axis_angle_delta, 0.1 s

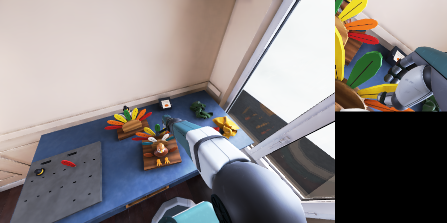R 86 617 234, -4 9 -100, 14 99 8, 22, tips 16 28 124, 21 66 125, 4 65 126. Base. Head 70 50. Camera -34 246 855, 22 60 -77, 94 -34 0

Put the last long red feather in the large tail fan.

position: 1.0 0.0 2.2; rotation: -0.01 0.00 -1.00 1.0; gripper: 2.2; thumb: 0.0 0.0 0.0; index: 0.0 0.0 0.0; middle: 0.0 0.0 0.0
base: 0.0 0.0 0.0
